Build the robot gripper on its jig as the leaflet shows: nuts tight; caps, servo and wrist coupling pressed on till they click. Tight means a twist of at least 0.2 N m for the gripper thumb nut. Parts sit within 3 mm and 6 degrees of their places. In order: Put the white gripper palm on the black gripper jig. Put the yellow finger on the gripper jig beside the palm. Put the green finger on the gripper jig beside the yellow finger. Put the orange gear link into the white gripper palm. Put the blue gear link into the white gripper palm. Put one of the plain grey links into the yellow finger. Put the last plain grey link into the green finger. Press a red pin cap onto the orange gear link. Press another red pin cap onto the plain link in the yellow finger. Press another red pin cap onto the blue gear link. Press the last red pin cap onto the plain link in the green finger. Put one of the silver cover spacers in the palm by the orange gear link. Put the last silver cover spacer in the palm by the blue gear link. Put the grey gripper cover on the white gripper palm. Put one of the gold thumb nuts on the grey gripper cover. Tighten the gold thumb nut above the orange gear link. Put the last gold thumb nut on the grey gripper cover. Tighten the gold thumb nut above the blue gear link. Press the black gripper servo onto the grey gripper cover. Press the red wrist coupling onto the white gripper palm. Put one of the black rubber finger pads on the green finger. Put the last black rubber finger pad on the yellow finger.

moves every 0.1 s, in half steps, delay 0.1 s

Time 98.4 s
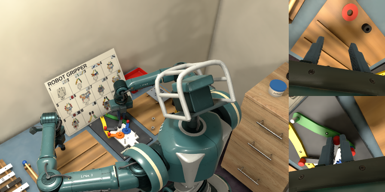C545 R483836549500600500594500533014e556768565 L415818483500600500530500595052e429763409

hold
R500508500
R500498500
R500496500
hold
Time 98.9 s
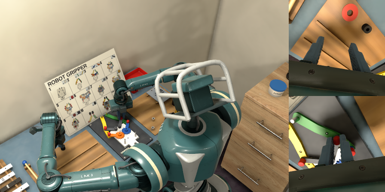C545 R483836549500600500594500533014e555768565 L415819483500600500530500595052e429763409

hold
hold
R500504500
R500506500500500500515
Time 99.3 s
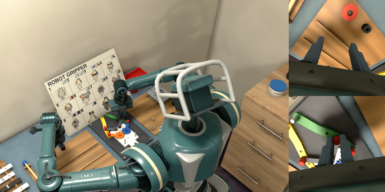C545 R483835549500600500594500533014e555768565 L415818483500600500530500595052e429763409

R500506500500500500509
hold
hold
R500496500
R499482499
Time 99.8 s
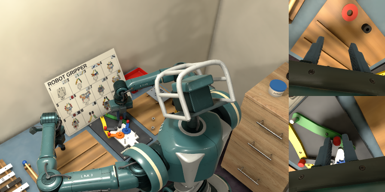C545 R483836550500600500594500533023e555769565 L415818483500600500530500595052e429763409

R501464499
R514442500
R531430501500500500505
R561446501
